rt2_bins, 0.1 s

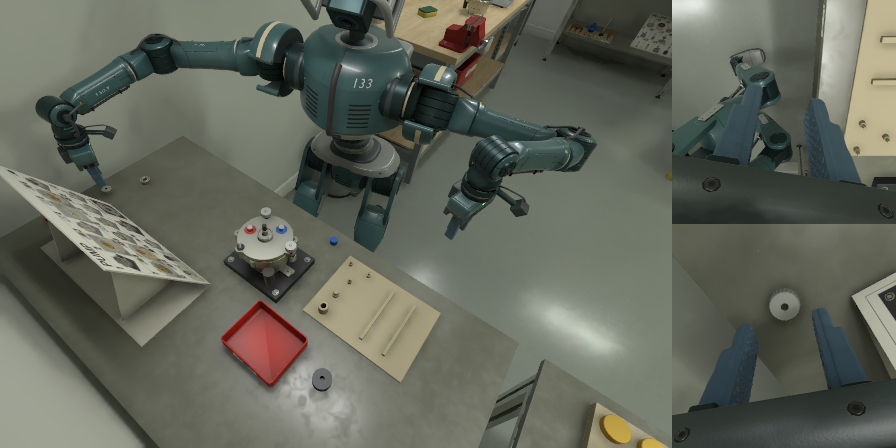R 454 -573 62, 0 0 -100, 49 87 0, 41. L 262 375 181, -1 0 -100, 91 -41 -1, 32. Base. Camera 834 307 777, -59 -23 -77, -43 90 6

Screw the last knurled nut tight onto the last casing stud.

0 128 128 126 128 128 128 160 128 128 128 128 128 128 180 128 128 128
